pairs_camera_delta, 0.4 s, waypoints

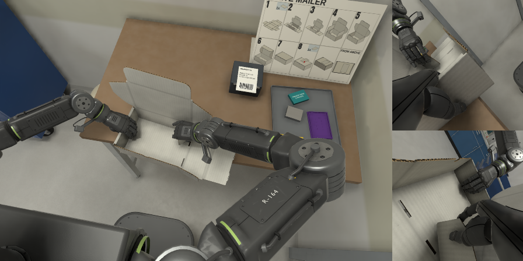R -38 24 867, 5 13 99, -98 -18 7, 2, tips 14 40 104, 17 66 105, 2 44 108, -11 46 102, -23 87 86. L -261 15 906, 6 41 91, -95 -25 17, 10, tips 14 -38 104, 18 -59 105, 4 -63 104, -10 -60 102, -23 -65 92. Base. Camera 1652, 1 -42 -91

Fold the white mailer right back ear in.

R: position x=+2 y=+17 z=+3 rotation rx=-8.9 ry=-0.8 rz=+3.7 grip=+5 thumb thumb_x=-1 thumb_y=-3 thumb_z=+0 index index_x=+0 index_y=+3 index_z=+0 middle middle_x=-1 middle_y=+3 middle_z=-1 ring ring_x=+0 ring_y=+4 ring_z=+0 little little_x=+0 little_y=+1 little_z=-1 | L: position x=-1 y=+4 z=+9 rotation rx=-1.5 ry=-0.4 rz=-0.8 grip=-10 thumb thumb_x=+0 thumb_y=-15 thumb_z=-7 index index_x=+0 index_y=+0 index_z=+0 middle middle_x=+0 middle_y=+0 middle_z=+0 ring ring_x=+0 ring_y=+1 ring_z=+0 little little_x=+0 little_y=+1 little_z=+0 | base forward=+0 left=+0 turn_left=+0.0
